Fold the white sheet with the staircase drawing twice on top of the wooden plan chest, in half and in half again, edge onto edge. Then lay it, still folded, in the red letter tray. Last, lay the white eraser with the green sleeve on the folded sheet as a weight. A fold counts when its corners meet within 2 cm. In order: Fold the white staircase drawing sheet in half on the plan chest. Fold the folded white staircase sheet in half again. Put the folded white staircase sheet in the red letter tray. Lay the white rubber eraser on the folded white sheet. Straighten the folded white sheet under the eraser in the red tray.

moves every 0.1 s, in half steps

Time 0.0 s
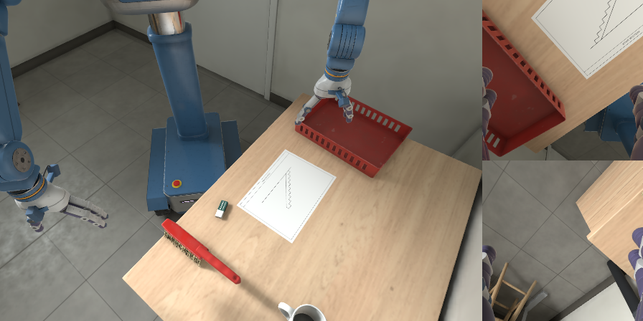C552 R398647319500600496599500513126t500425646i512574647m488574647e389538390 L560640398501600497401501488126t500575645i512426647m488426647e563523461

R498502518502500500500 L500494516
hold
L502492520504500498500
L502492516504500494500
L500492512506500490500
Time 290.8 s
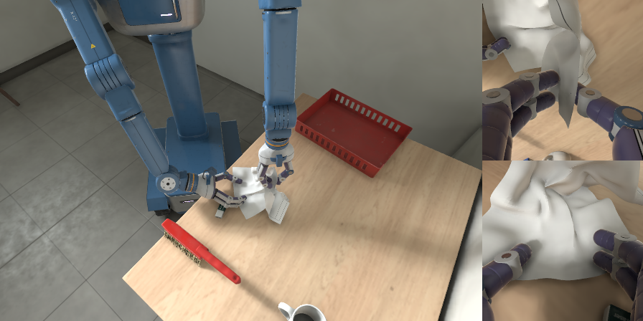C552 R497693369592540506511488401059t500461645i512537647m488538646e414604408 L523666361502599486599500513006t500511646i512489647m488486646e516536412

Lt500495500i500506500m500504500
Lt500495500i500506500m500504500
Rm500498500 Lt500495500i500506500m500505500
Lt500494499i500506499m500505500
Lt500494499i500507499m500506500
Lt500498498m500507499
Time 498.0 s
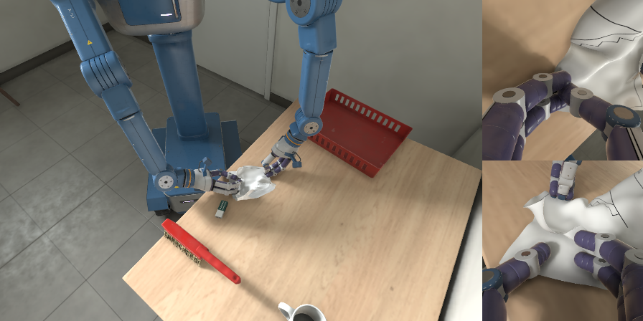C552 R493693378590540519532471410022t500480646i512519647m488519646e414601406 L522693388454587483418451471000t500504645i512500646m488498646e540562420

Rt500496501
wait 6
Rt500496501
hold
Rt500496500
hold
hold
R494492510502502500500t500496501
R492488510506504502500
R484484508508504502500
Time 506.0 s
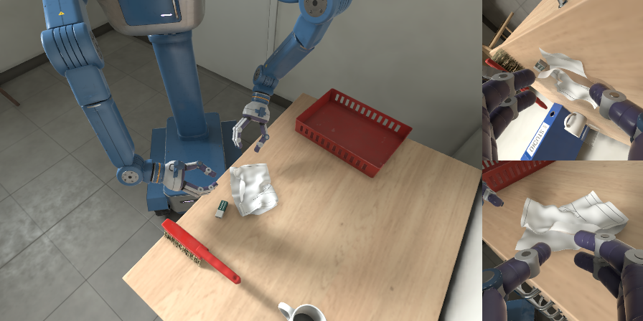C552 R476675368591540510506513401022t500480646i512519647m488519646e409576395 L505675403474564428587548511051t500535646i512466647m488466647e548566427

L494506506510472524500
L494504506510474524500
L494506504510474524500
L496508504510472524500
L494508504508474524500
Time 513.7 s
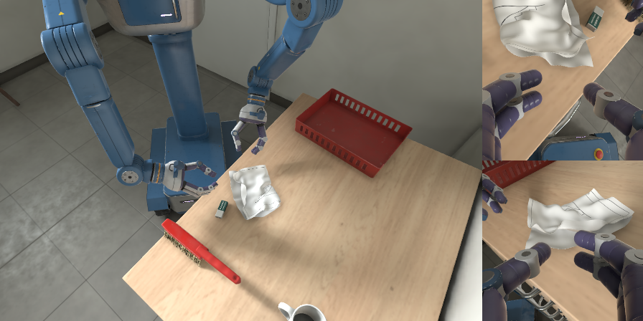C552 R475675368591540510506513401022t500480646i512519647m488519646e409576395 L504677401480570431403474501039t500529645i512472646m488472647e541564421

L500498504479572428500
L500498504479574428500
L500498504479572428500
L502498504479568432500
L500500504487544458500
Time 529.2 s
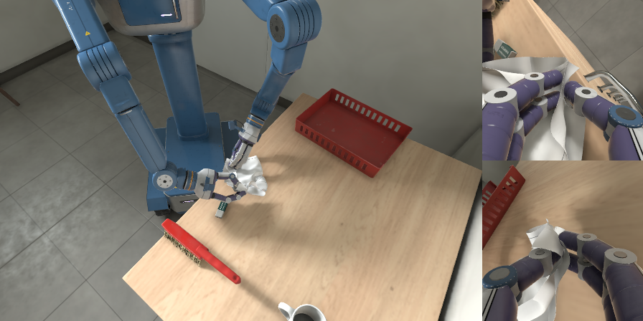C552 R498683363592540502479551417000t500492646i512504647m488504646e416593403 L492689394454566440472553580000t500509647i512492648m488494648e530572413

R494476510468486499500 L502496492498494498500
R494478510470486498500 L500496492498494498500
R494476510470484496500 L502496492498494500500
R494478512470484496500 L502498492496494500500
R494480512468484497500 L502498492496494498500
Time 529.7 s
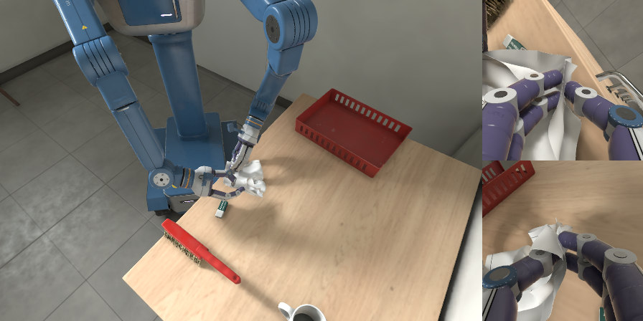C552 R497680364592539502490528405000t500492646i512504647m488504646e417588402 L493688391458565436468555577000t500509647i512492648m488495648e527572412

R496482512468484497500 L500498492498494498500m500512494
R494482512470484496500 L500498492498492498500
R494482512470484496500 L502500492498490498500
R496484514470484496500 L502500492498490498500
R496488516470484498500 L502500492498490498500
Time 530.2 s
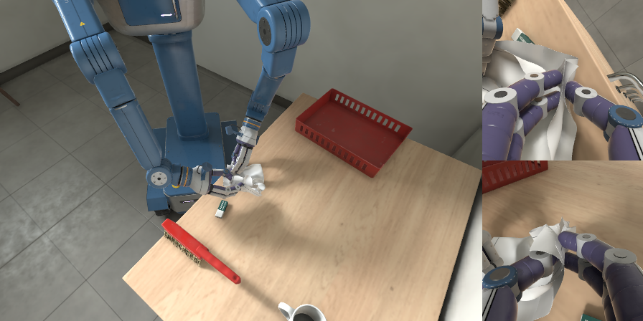C552 R496677365592538505506497400000t500493646i512504647m488505646e417585401 L493688388465564432463557573000t500509647i512492648m488495648e523573410

R496490516470484498500 L500500492500490498500
R496494516470484496500 L500500492500490498500
R496498516470482496500 L500500492498490496500
R494500516472482498500 L500500492498490496500
R494500516472484498500 L500500492498492498500
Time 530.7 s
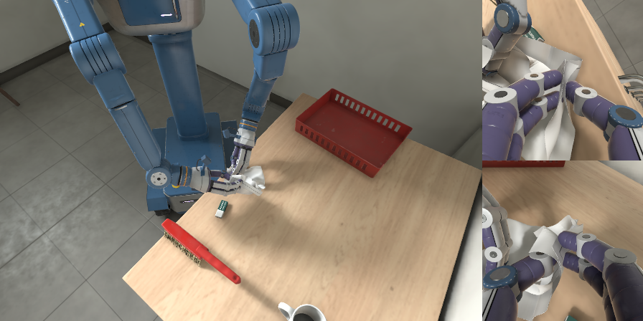C552 R495678367592538508521470407000t500493646i512504647m488505647e417586401 L494689385473565429458559569000t500509647i512492648m488494648e518573408

R496498514482490498500
L502500500500498500500
L502500502
hold
R498494510498500500500
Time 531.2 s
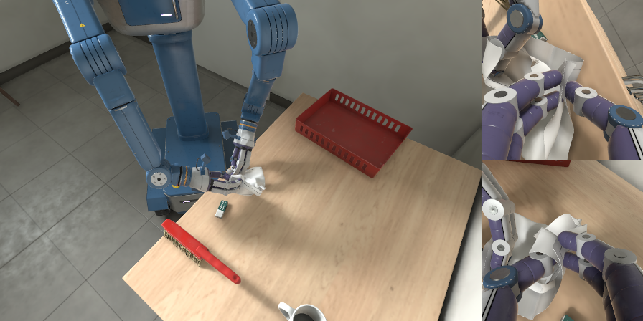C552 R495678367592538509523465409000t500493646i512504647m488505647e416586401 L494689385474564428457559569000t500509647i512492648m488494648e517573408

R496496516490494498500 L498500506498500500500
R494498524480488496500 L496502510496500500500
R492500528474484496500 L496504514496500502500
R492500528474484496500 L496502512494500502500
R494502526476486498500 L496502512494500502500
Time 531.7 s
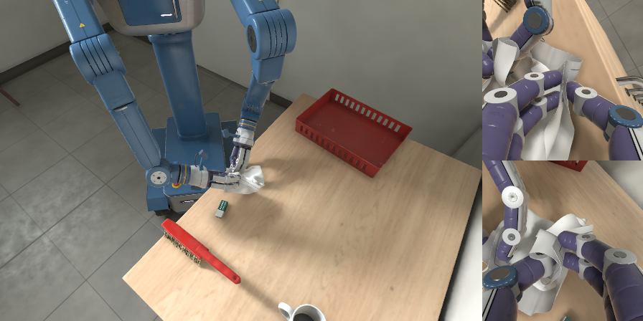C552 R493680372592538512532447421000t500493646i512503647m488505647e416586401 L493689387473561426457561566000t500509647i512492648m488494648e516576408

R494504526480488498500 L496502512
R494506524484490498500 L496502512496500502500
R494508524486490500500 L494502512494500502500
R494506522486490500500 L496502512
R494506522486490500500 L496502512496500502500
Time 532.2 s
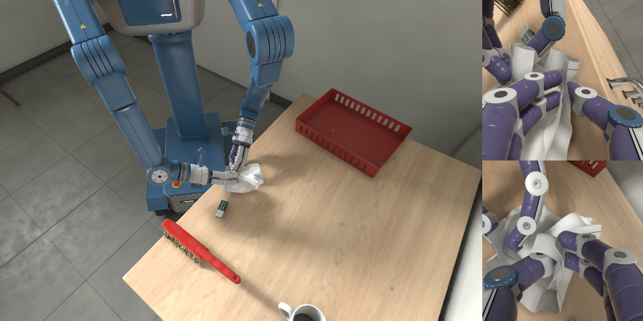C552 R492683376591539515538436433000t500493646i512503647m488506647e416587401 L492690389472559424456563564000t500509647i512492648m488494648e516580409

R496502516
hold
hold
hold
Lt500488494i500509495m500510495
L498496504t500501498i500498498m500498498
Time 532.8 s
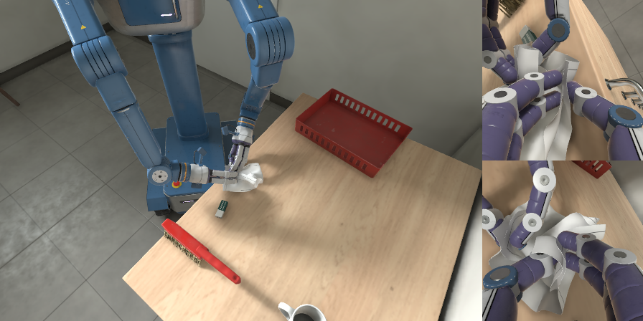C552 R492684377591540515539435435000t500493646i512503647m488506647e416588401 L492690390472558423456563564000t500509647i512492648m488493648e516581409

L500494506t500515499i500485499m500484499
L500492506t500520499i500481499m500479499
Rt500516492 L502492508t500518500i500483500
L504492510t500509500
L506492514502498500500i500491501m500494500
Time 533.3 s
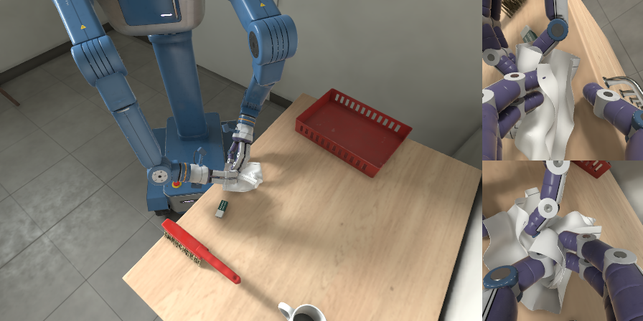C552 R492684377591540515539435435000t500494646i512504647m488505647e416588401 L492689391472558424455563564037t500529646i512476646m488473647e518580409

L506492520504498502500i500492501m500497500
L508494528504498502500i500496500m500499500
L513492532506498502500i500501500
L513486532508496502500
L512480530510494504500
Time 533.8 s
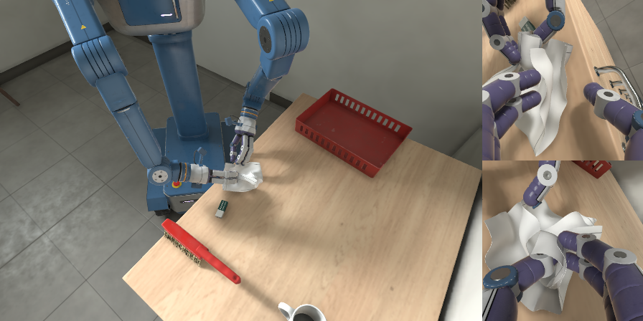C552 R492684377591540515539435435000t500494646i512504647m488505647e416588401 L495686398473562426452558566040t500529646i512472647m488471647e524578411

L510476524512494504500
L510474516510496504500
L506482510506498502500
hold
hold
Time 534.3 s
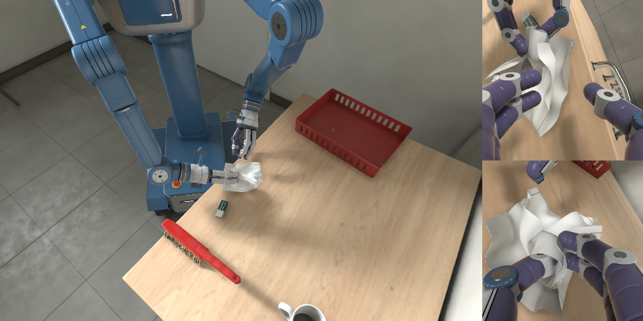C552 R492684377591540515539435435000t500494646i512504647m488505647e416588401 L497682401474566429449553568040t500529646i512472647m488471647e530572414

hold
L512486506512492500500t500494500i500505500m500505500
L522470508524486502500
L526464506528484502500t500494500i500505500m500505500
L526468504528482502500t500494500i500505500m500505500
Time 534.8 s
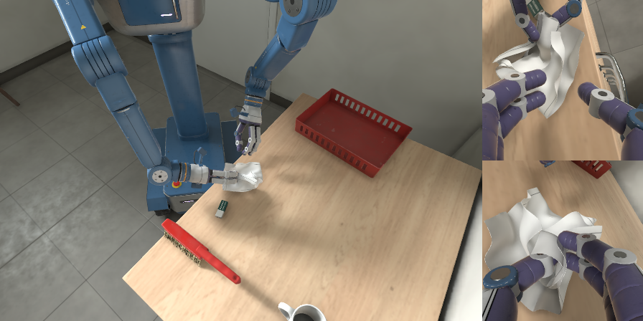C552 R492684377591540515539435435000t500494646i512504647m488505647e416588401 L502677401480576439442541570029t500523646i512477647m488476647e536560417

L524476498526478506500t500494500i500505500m500505500
L522482494524476508500t500494500i500505500m500505500
L522486490522476508500t500494500i500505500m500505500
L522488490520476508500t500494500i500505500m500505500
L516492496512484506500t500494500i500505500m500505500
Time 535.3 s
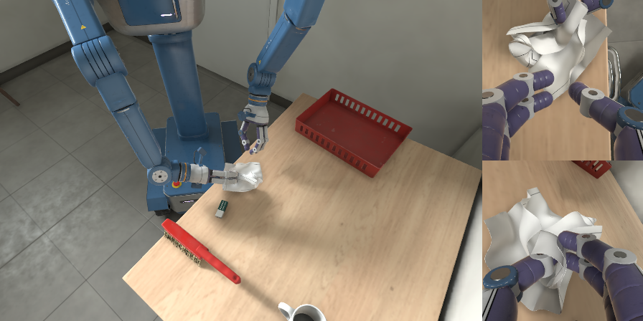C552 R492684377591540515539435435000t500494646i512504647m488505647e416588401 L507673399486586452425523562012t500513646i512484647m488484647e539547422

Lt500494500i500505500m500505500
L502498504t500494500i500505500m500505500
Lt500495500i500505500m500505500
L500498504500494502500t500496500i500505500m500505500
L502498504506462520500i500506500m500505500
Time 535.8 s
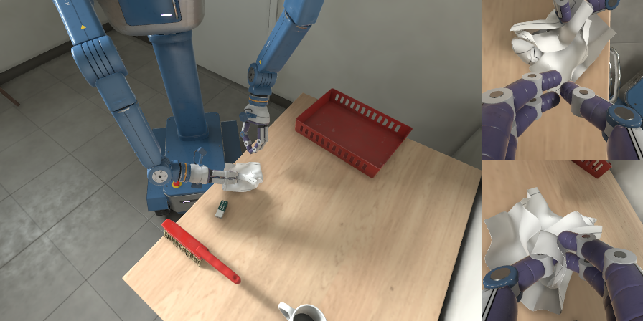C552 R492684377591540515539435435000t500494646i512504647m488505647e416588401 L507673399487587452421520558000t500506646i512492647m488491647e539545422

L502498504511426542500i500505500m500505500
L502498504513408552500t500498499i500502499m500502499
L502498506515404554500t500496497i500503498m500503498
L502498504515404554500t500493497i500505498m500505498
L502498504515406554500t500493497i500506498m500506498
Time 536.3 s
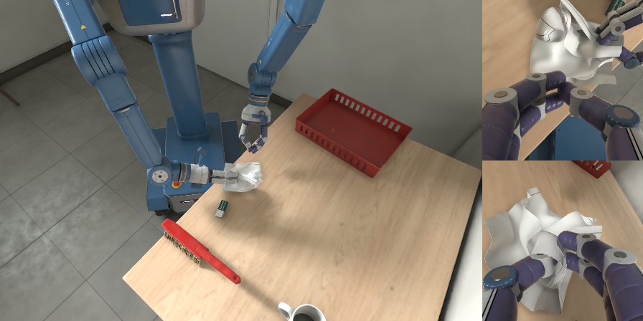C552 R492684377591540515539435435000t500494646i512504647m488505647e416588401 L508673399487587452406473478000t500503645i512495646m488495646e539546422

L502498504515406552500t500498500i500502500m500501500
L502498504515406552500i500501499
L500498504515406552500t500499499i500501499
L502498504515412550500t500499499i500501499
L502498504509444532500
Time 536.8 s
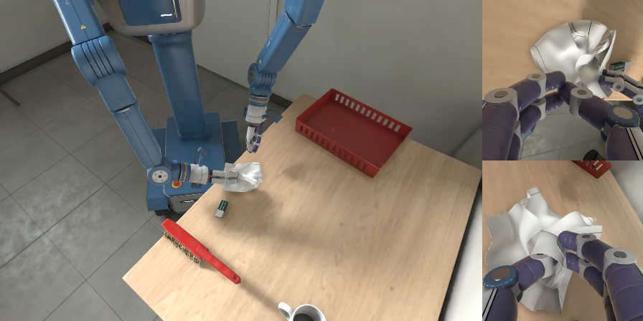C552 R492684377591540515539435435000t500494646i512504647m488505647e416588401 L508673399487587452471450418000t500504645i512495646m488494646e539545422

L502498504502478512500t500498499i500502499
hold
hold
L508516494
L514536486
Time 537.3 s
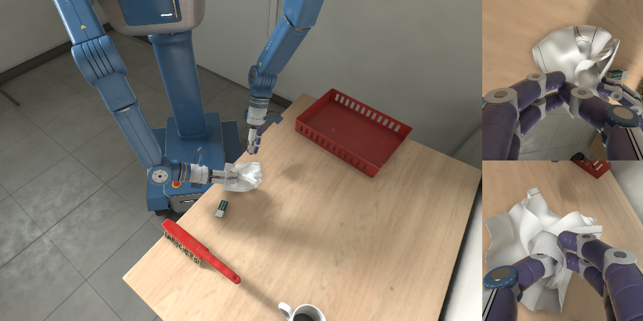C552 R492684377591540515539435435000t500494646i512504647m488505647e416588401 L508676397487587452475450417000t500504645i512495646m488494646e538547421

L516546480
L514544480
L510542484
L506542488
L502538492
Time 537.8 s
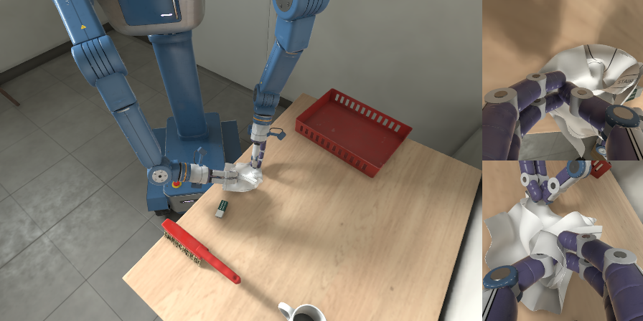C552 R492684377591540515539435435000t500494646i512504647m488505647e416588401 L511688392487587452475450417000t500504645i512495646m488494646e532557415

L500528496t500494498i500503499m500503499
L500518500t500490496i500506497m500506497
L500512504t500489495i500507497m500507497
L500508504i500507497
L500506504
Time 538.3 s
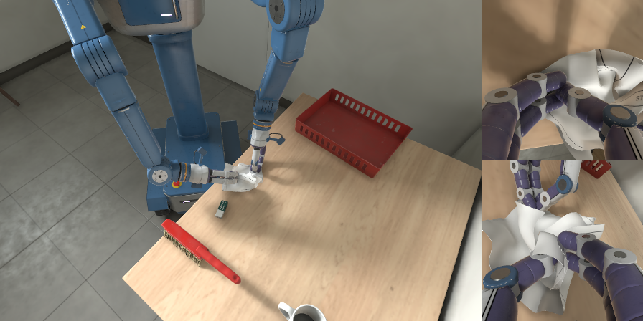C552 R492684377591540515539435435000t500494646i512504647m488505647e416588401 L511693391487587452475450417000t500501644i512496646m488495646e528562412

hold
L500502504
hold
hold
L500500502
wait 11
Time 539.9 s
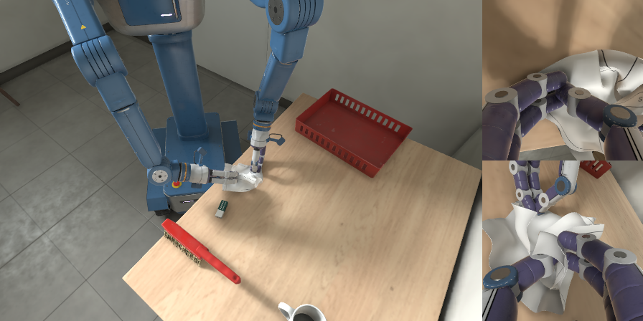C552 R492684377591540515539435435000t500494646i512504647m488505647e416588401 L511693392487587452475450417000t500502644i512496646m488495646e528562412

hold
hold
hold
hold
hold
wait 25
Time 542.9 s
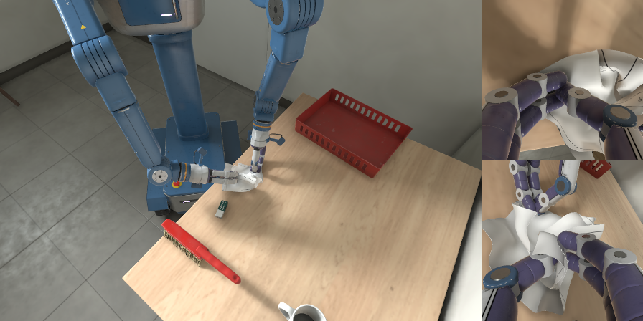C552 R492684377591540515539435435000t500494646i512504647m488505647e416588401 L511693391487587452475450417000t500502644i512496646m488495646e528562412

hold
hold
hold
hold
hold
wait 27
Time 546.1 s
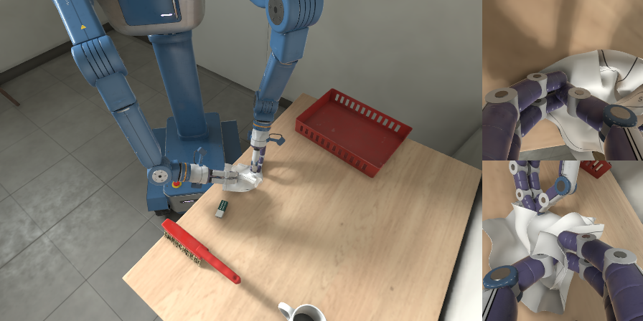C552 R492684377591540515539435435000t500494646i512504647m488505647e416588401 L511693391487587452475450417000t500502644i512496646m488495646e528562412

hold
hold
hold
hold
hold
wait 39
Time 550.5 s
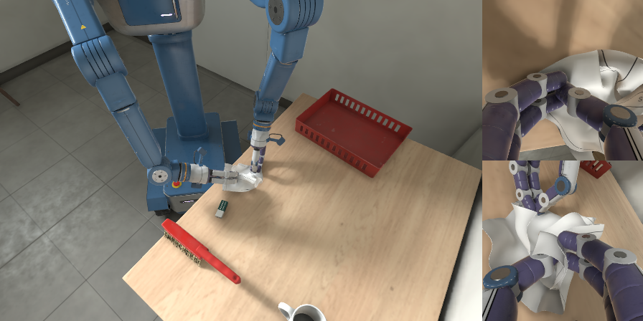C552 R492684377591540515539435435000t500494646i512504647m488505647e416588401 L511693392487587452475450417000t500502644i512496646m488495646e528562412

hold
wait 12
R502500508502500500500
R504506510
R504510514504500502500
R504508514506500502500
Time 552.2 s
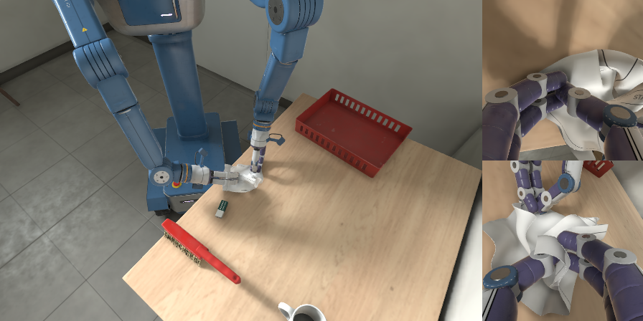C552 R492686377590540516540436434000t500494646i512504647m488505647e416590402 L511693391487587452475450417000t500502644i512496646m488495646e528562412

R502508516506500502500
R500508518506500502500
R498506520508500502500
R496504522508500502500
R494504524508500502500
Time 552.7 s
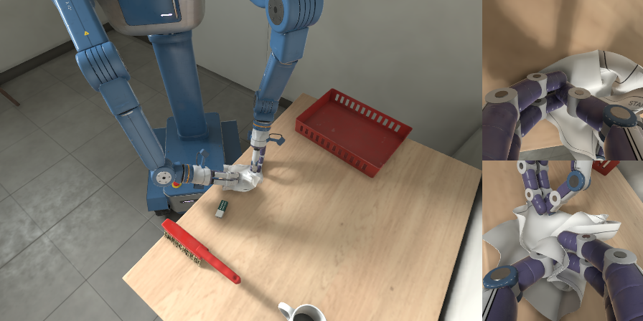C552 R492689380590541518541441430000t500494646i512504647m488506647e416593403 L511693392487587452475450417000t500501644i512496646m488495646e528562412

R494504524510500502500
R492504526510500502500
R492502526508500502500
R492500526508500502500
R492500526510500502500
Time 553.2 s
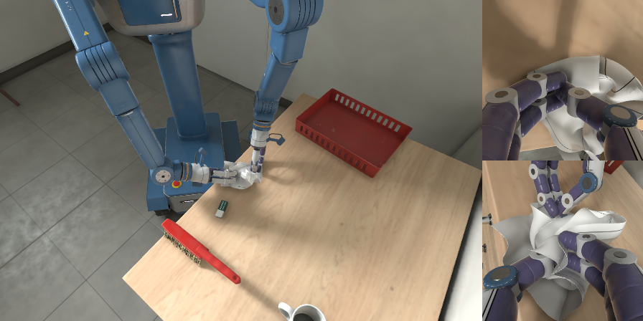C552 R491690383589541520541446426000t500494646i512504647m488507647e416592403 L511693392487587452475450417000t500501644i512496646m488495646e528562412

R492500524510498502500
R492500522508498502500
hold
R498498514504500500500
hold
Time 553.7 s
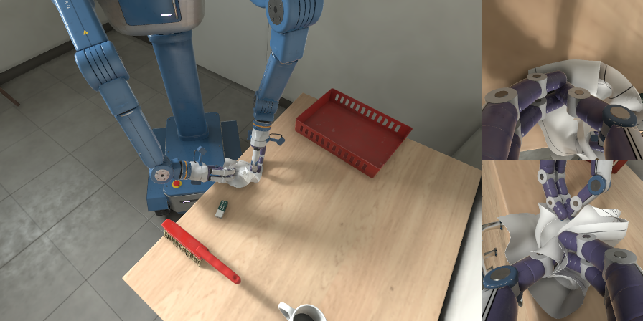C552 R489691386589541522542450424000t500494646i512504647m488507647e416592403 L511693392487587452475450417000t500501644i512496646m488495646e528562412

hold
R502498506502500500500
R506496500504502500500
R506496496504504500500
R506496492502504500500
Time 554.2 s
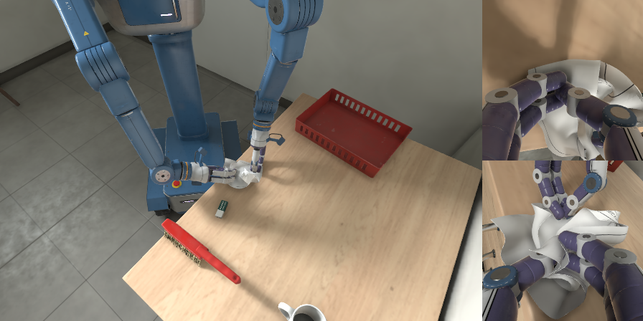C552 R490691384589541521541452422000t500494646i512504647m488506647e416593403 L511693392487587452475450417000t500501644i512496646m488495646e528562412

R508496492502504500500
R508494492502504500500
R506494492502506500500
R504494492502506500500
R504494492502504500500
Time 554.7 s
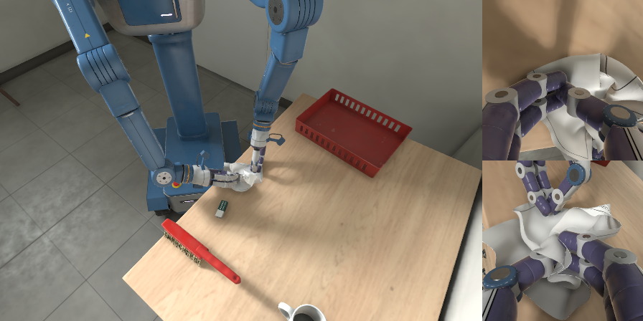C552 R492691380590541518537453420000t500494646i512504647m488506647e415595404 L511693391487587452475450417000t500501644i512496646m488495646e528562412

R504494492502504500500
hold
hold
hold
hold
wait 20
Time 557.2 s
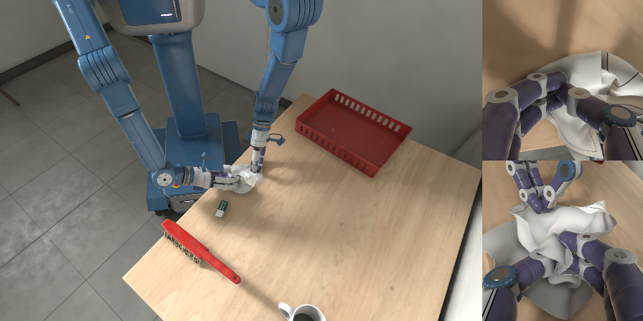C552 R493691379590541517536454419000t500494646i512504647m488506647e415596404 L511693391487587452475450417000t500501644i512496646m488495646e528563412

R498482504502502500500
R498470500
R498464500502502502500
R498462498506504502500
R498460494514508500500
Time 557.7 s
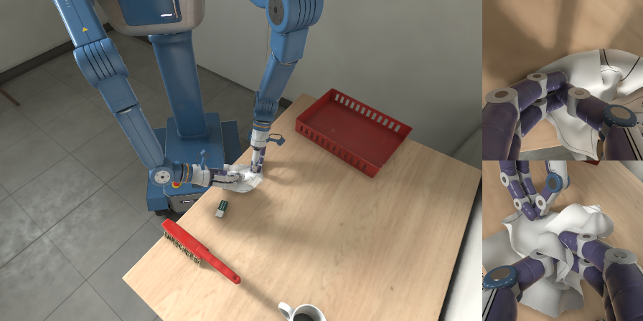C552 R492686377589542516536456417000t500493646i512504647m488505647e417589402 L511693391487587452475450417000t500501644i512496646m488495646e528562412

R500464492520512500500
R500466488524514502500
R500470486524516502500
R500474484526518502500
R500476484526518502500
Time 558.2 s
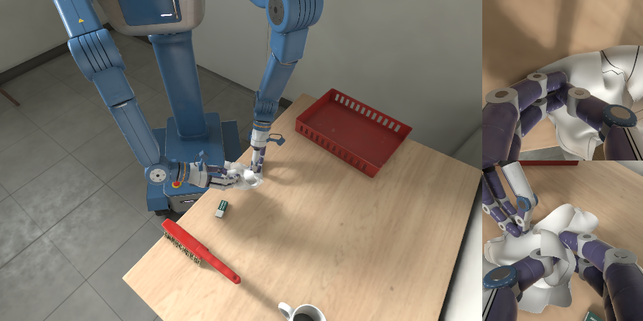C552 R493678372591540513523477406000t500493646i512504647m488505647e417583400 L511693391487587452475450417000t500501644i512496646m488495646e528562412

R500482482526518502500
R500488482528518502500
R500492482528520502500
R500494482526520502500
R500494482524518502500
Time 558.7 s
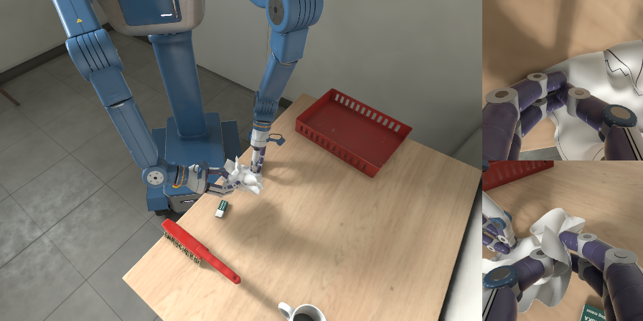C552 R493677365592539507507502400000t500493646i512504647m488505647e416583400 L511693391487587452475450417000t500501644i512496646m488496646e528562412

R500496486522516502500
R498494494514510500500
hold
hold
hold
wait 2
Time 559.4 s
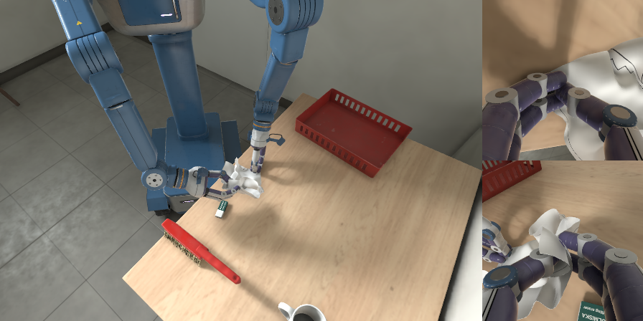C552 R493677362592539504499512401000t500493646i512504647m488504646e415584400 L511693391487587452475450417000t500501644i512496646m488496646e528563412

L500482506
L500464508
L498452514
L496448520
L492446526
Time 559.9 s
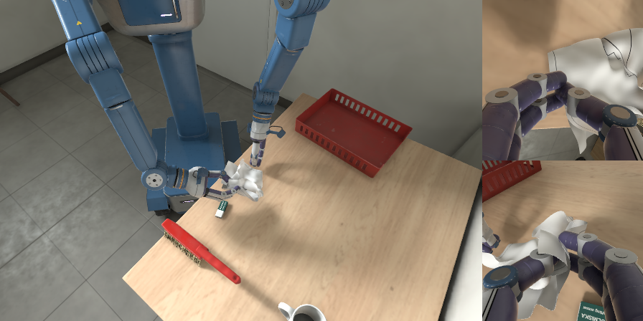C552 R493677362592539504499512401000t500494646i512504647m488505646e415584400 L510684394487587452475450417000t500501644i512496646m488495646e533554416

L492448528
L492454526
L494462522t500498499i500502499m500502499
L496476516t500502500i500500501m500499500
Li500499500
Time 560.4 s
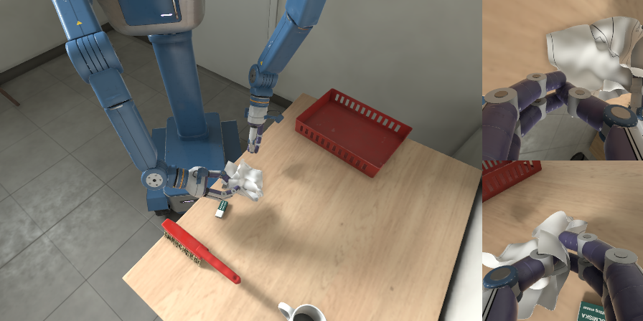C552 R493677362592539504499512401000t500494646i512504647m488505646e415584400 L508674399487587452475450417000t500502645i512495646m488495646e540546423

Li500501500
Lt500499499i500501499m500501499
Lt500498499i500502499
Lm500501500
L504496504
hold
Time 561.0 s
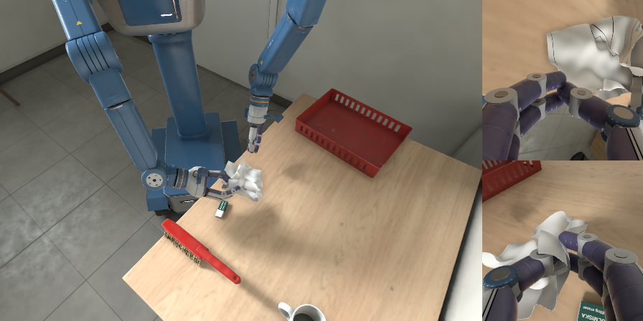C552 R493677362592539504499512401000t500494646i512504647m488505646e415584400 L508674399487587452475450417000t500503644i512495646m488494646e541546423

hold
hold
L502502512496488510500t500502500i500498500m500497500
L502506518492478520500t500519503i500482502m500483502
L502506522488474524500t500532503i500466502m500473502
